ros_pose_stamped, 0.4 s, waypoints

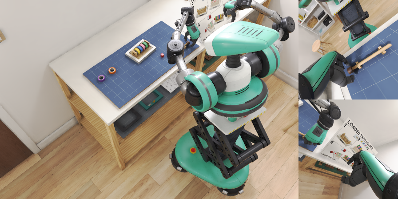R 434 -279 1032, 0 -21 -98, 100 0 1, 28, tips 15 17 125, 15 76 125, 6 44 74, -10 40 66, -21 39 59. L 548 -88 834, 25 5 -97, 94 21 26, 21, tips 15 -21 124, 16 -71 125, 6 -44 74, -10 -40 66, -21 -39 60. Base. Camera -451 776 2105, 49 -27 -83, -51 -86 -2
right_pose: {position: {x: 0.4339, y: -0.2786, z: 1.0322}, orientation: {x: 0.705, y: 0.702, z: -0.072, w: 0.076}}
right_gripper: {position: 0.0279}
right_thumb: {thumb_x: 0.0149, thumb_y: 0.0170, thumb_z: 0.1246}
right_index: {index_x: 0.0151, index_y: 0.0760, index_z: 0.1253}
right_middle: {middle_x: 0.0065, middle_y: 0.0438, middle_z: 0.0738}
right_ring: {ring_x: -0.0098, ring_y: 0.0404, ring_z: 0.0656}
right_little: {little_x: -0.0214, little_y: 0.0390, little_z: 0.0595}
left_pose: {position: {x: 0.5479, y: -0.0881, z: 0.8338}, orientation: {x: 0.619, y: 0.774, z: 0.101, w: 0.084}}
left_gripper: {position: 0.0209}
left_thumb: {thumb_x: 0.0150, thumb_y: -0.0215, thumb_z: 0.1239}
left_index: {index_x: 0.0157, index_y: -0.0707, index_z: 0.1250}
left_middle: {middle_x: 0.0061, middle_y: -0.0440, middle_z: 0.0740}
left_ring: {ring_x: -0.0097, ring_y: -0.0402, ring_z: 0.0664}
left_little: {little_x: -0.0213, little_y: -0.0387, little_z: 0.0595}
base: {forward: 0.0000, left: 0.0000, turn_left: 0.000}

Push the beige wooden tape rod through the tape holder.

right_pose: {position: {x: 0.4341, y: -0.2786, z: 1.0323}, orientation: {x: 0.705, y: 0.702, z: -0.072, w: 0.076}}
right_thumb: {thumb_x: 0.0150, thumb_y: 0.0170, thumb_z: 0.1246}
right_index: {index_x: 0.0151, index_y: 0.0760, index_z: 0.1252}
right_middle: {middle_x: 0.0065, middle_y: 0.0438, middle_z: 0.0732}
right_ring: {ring_x: -0.0099, ring_y: 0.0404, ring_z: 0.0653}
right_little: {little_x: -0.0207, little_y: 0.0393, little_z: 0.0594}
left_pose: {position: {x: 0.5493, y: -0.0888, z: 0.8330}, orientation: {x: 0.619, y: 0.774, z: 0.101, w: 0.083}}
left_gripper: {position: 0.0154}
left_thumb: {thumb_x: 0.0146, thumb_y: -0.0258, thumb_z: 0.1242}
left_index: {index_x: 0.0146, index_y: -0.0691, index_z: 0.1252}
left_middle: {middle_x: 0.0060, middle_y: -0.0444, middle_z: 0.0742}
left_ring: {ring_x: -0.0098, ring_y: -0.0403, ring_z: 0.0667}
left_little: {little_x: -0.0211, little_y: -0.0385, little_z: 0.0594}
base: {forward: 0.0000, left: -0.0002, turn_left: 0.000}
